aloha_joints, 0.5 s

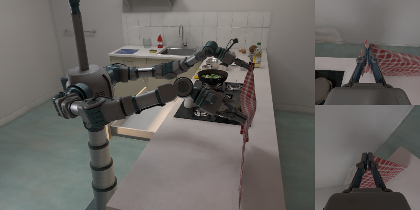R joints 104 34 -86 55 -116 45 -94, 812 -317 1382, 91 -1 -40, -33 -57 -75, 2. L joints 87 25 -45 59 -144 62 23, 808 278 1387, 92 1 -40, 1 -100 0, 3. Torso joints 479. Base. Camera 823 -1125 1792, -32 85 -42, 94 34 -4
[1.517, 0.435, -0.777, 1.025, -2.522, 1.079, 0.393, 0.03, 1.824, 0.593, -1.503, 0.959, -2.025, 0.794, -1.649, 0.02, 0.479, 0.000, 0.000, 0.000]

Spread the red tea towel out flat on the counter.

[1.517, 0.435, -0.777, 1.026, -2.522, 1.079, 0.394, 0.05, 1.824, 0.594, -1.503, 0.960, -2.026, 0.794, -1.648, 0.05, 0.479, 0.000, 0.000, 0.000]
